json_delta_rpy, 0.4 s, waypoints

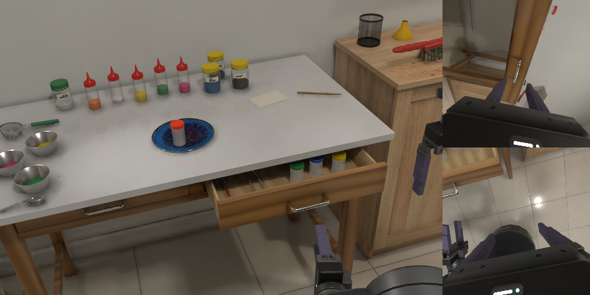R 469 -176 817, 0 0 -100, 0 -100 0, 110. L 511 82 690, 95 -31 0, 0 0 100, 50. Camera -172 448 1453, 81 -19 -55, -27 -96 -7

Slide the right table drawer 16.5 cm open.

{"done": true}
